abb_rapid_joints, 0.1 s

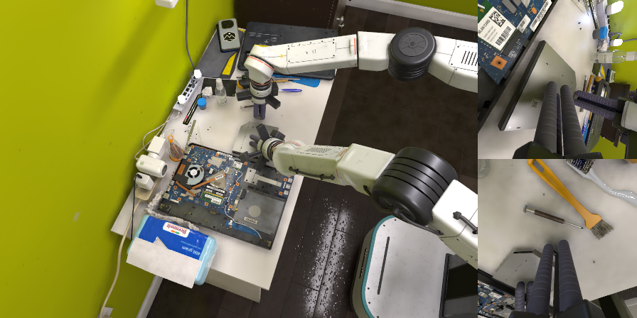R joints 82 15 74 29 81 89 -17, 808 -231 765, -1 8 -100, 6 -100 -8, 12. L joints 107 -18 14 69 152 -12 107, 791 -119 778, 60 -43 -67, 55 -40 74, 10. Torso joints 704. Camera 594 423 1805, 19 -40 -90, -94 -34 -5
T_ROB_R: MoveAbsJ [82.3,14.9,74.4,28.6,80.7,88.5,-17.4], vmax, fine, tool0;
T_ROB_R: g_MoveTo 12.4;
T_ROB_L: MoveAbsJ [106.8,-17.9,13.9,69.0,152.5,-11.8,106.7], vmax, fine, tool0;
T_ROB_L: g_MoveTo 9.6;
Set_torso [703.6];

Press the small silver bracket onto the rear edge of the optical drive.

T_ROB_R: MoveAbsJ [81.9,14.3,74.3,27.4,80.6,88.5,-17.9], vmax, fine, tool0;
T_ROB_R: g_MoveTo 9.0;
T_ROB_L: MoveAbsJ [105.8,-17.7,14.1,68.2,151.7,-10.9,106.4], vmax, fine, tool0;
T_ROB_L: g_MoveTo 9.4;
